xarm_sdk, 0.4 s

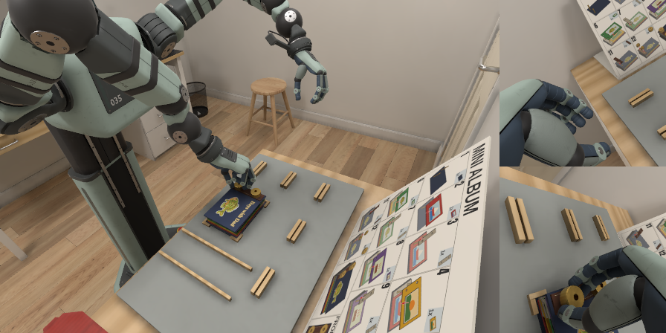R 434 -20 57, -1 0 -100, 93 37 -1, 18, tips 12 23 104, 20 54 105, 5 53 105, -9 36 47. L 533 211 193, -7 -42 -91, -99 16 0, 30, tips 13 -18 104, 18 -61 105, 3 -61 105, -11 -61 102. Base. Camera 709 -464 534, -37 68 -63, 91 42 -8
right.set_servo_cartesian([434.4, -19.6, 56.5, -179.7, -0.2, 111.8])
right.set_gripper_position(191)
right.move_thumb(12.1, 22.8, 104.3)
right.move_index(20.1, 53.7, 105.1)
right.move_middle(4.7, 53.3, 105.3)
right.move_ring(-8.6, 35.9, 47.1)
left.set_servo_cartesian([533.3, 210.7, 193.1, -179.7, -25.1, -99.5])
left.set_gripper_position(317)
left.move_thumb(12.6, -18.0, 104.3)
left.move_index(17.8, -60.5, 105.1)
left.move_middle(3.3, -60.8, 105.1)
left.move_ring(-10.7, -61.1, 102.4)
base.move(0.0, 0.0, 0.0)

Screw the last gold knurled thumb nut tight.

right.set_servo_cartesian([435.0, -19.4, 57.0, -179.9, 0.2, 69.8])
right.set_gripper_position(37)
right.move_thumb(13.5, 32.2, 101.8)
right.move_index(19.4, 49.1, 103.3)
right.move_middle(4.6, 46.6, 102.4)
right.move_ring(-8.6, 35.9, 47.0)
left.set_servo_cartesian([533.3, 210.6, 193.0, -179.7, -25.1, -99.5])
left.set_gripper_position(319)
left.move_thumb(12.7, -17.8, 104.3)
left.move_index(17.7, -60.3, 105.1)
left.move_middle(3.3, -60.5, 105.1)
left.move_ring(-11.0, -61.0, 102.4)
base.move(0.0, 0.1, 0.0)
